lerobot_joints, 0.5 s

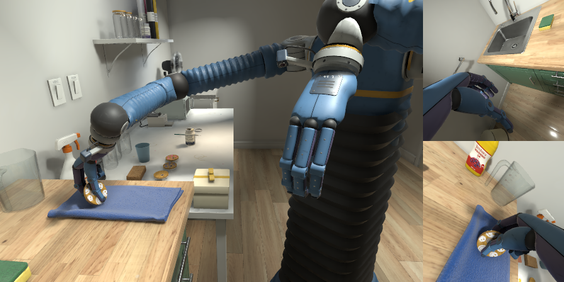R joints 75 38 -77 81 -133 96 -80, 867 -305 195, -5 9 -99, 50 -86 -11, 14, tips 15 29 145, 24 58 142, 6 58 142, -9 36 57. L joints 98 50 -89 117 65 -89 82, 679 202 393, -7 -2 -100, -96 -26 7, 70, tips 15 1 143, 23 -84 142, 6 -84 142, -11 -85 138. Torso joints 442. Camera 1016 381 585, -60 -72 -36, -76 65 -3
{"right_j1.pos": 74.6, "right_j2.pos": 38.1, "right_j3.pos": -77.5, "right_j4.pos": 81.4, "right_j5.pos": -133.1, "right_j6.pos": 96.4, "right_j7.pos": -79.9, "right_grip.pos": 12, "right_thumb_x.pos": 14.7, "right_thumb_y.pos": 28.9, "right_thumb_z.pos": 145.0, "right_index_x.pos": 23.7, "right_index_y.pos": 57.6, "right_index_z.pos": 141.5, "right_middle_x.pos": 6.3, "right_middle_y.pos": 58.4, "right_middle_z.pos": 142.1, "right_ring_x.pos": -8.7, "right_ring_y.pos": 36.1, "right_ring_z.pos": 57.4, "left_j1.pos": 98.1, "left_j2.pos": 50.0, "left_j3.pos": -89.5, "left_j4.pos": 117.2, "left_j5.pos": 64.6, "left_j6.pos": -88.7, "left_j7.pos": 82.0, "left_grip.pos": 60, "left_thumb_x.pos": 14.9, "left_thumb_y.pos": 1.2, "left_thumb_z.pos": 142.6, "left_index_x.pos": 22.9, "left_index_y.pos": -83.7, "left_index_z.pos": 142.3, "left_middle_x.pos": 6.1, "left_middle_y.pos": -83.7, "left_middle_z.pos": 142.2, "left_ring_x.pos": -10.5, "left_ring_y.pos": -84.8, "left_ring_z.pos": 137.5, "t1.pos": 441.8}

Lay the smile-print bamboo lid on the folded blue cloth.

{"right_j1.pos": 74.7, "right_j2.pos": 38.3, "right_j3.pos": -77.5, "right_j4.pos": 80.9, "right_j5.pos": -133.0, "right_j6.pos": 96.0, "right_j7.pos": -80.4, "right_grip.pos": 14, "right_thumb_x.pos": 14.7, "right_thumb_y.pos": 27.9, "right_thumb_z.pos": 144.9, "right_index_x.pos": 24.2, "right_index_y.pos": 58.4, "right_index_z.pos": 141.7, "right_middle_x.pos": 6.4, "right_middle_y.pos": 59.4, "right_middle_z.pos": 142.1, "right_ring_x.pos": -8.7, "right_ring_y.pos": 36.2, "right_ring_z.pos": 57.3, "left_j1.pos": 98.1, "left_j2.pos": 50.0, "left_j3.pos": -89.5, "left_j4.pos": 117.2, "left_j5.pos": 64.6, "left_j6.pos": -88.7, "left_j7.pos": 82.0, "left_grip.pos": 60, "left_thumb_x.pos": 15.0, "left_thumb_y.pos": 0.9, "left_thumb_z.pos": 142.8, "left_index_x.pos": 22.9, "left_index_y.pos": -83.9, "left_index_z.pos": 142.3, "left_middle_x.pos": 6.0, "left_middle_y.pos": -84.3, "left_middle_z.pos": 142.2, "left_ring_x.pos": -10.5, "left_ring_y.pos": -85.0, "left_ring_z.pos": 137.6, "t1.pos": 441.8}
